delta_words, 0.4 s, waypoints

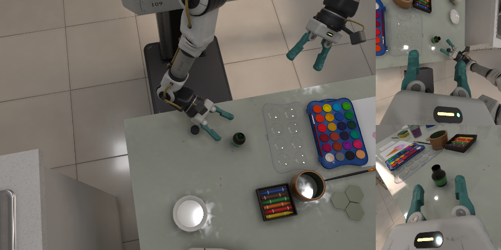R 105 878 283, 81 30 -50, -52 0 -85, 62. L 289 671 388, -39 68 -61, -90 -43 10, 72. Camera 938, 0 95 31, 100 0 0

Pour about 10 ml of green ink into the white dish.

R right 35 down 26 near 21 tipaway 0 L right 0 tipaway 0
